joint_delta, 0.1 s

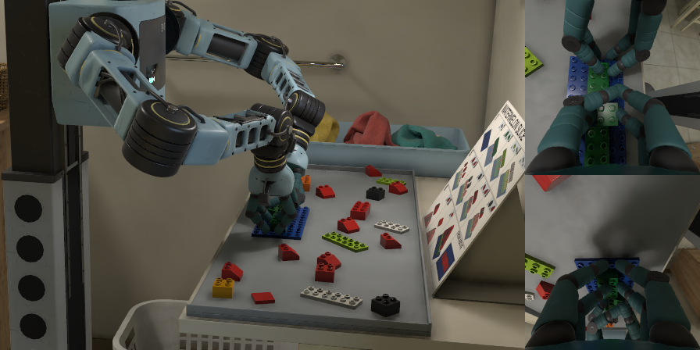R joints 58 51 -80 122 71 -67 -110, 372 -79 37, 2 35 -93, -100 3 -1, 7, tips 19 -12 131, 19 11 131, -19 13 131, -19 -8 129. L joints 71 40 -95 108 -81 51 -119, 362 -10 47, -20 -57 -79, -97 3 23, 0, tips 20 8 131, 19 2 125, -19 -25 130, -19 9 131. Torso joints 681. Base. Camera 552 -1675 559, -12 96 -26, 99 13 3

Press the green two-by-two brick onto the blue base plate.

R498493494490497496502501t500500500i500501501m500499500r500496503 L491481519447570543465500t499472481i500527479m500541477r500460469 B500500500
